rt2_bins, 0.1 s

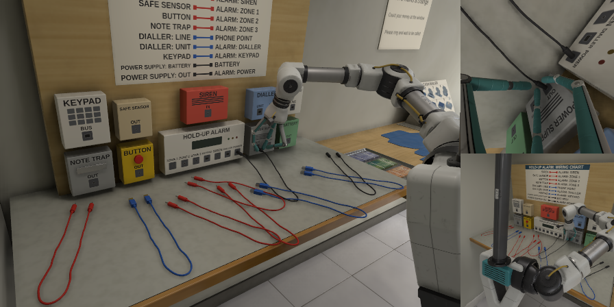R 711 -140 49, 33 -2 -94, 94 -5 33, 23, tips 0 -19 167, 15 9 199, -15 9 199. Base. Camera -26 717 495, 67 -63 -39, -67 -74 5

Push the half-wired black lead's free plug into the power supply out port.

0 127 129 128 129 127 125 221 128 128 128 128 128 128 128 128 128 128 128 128
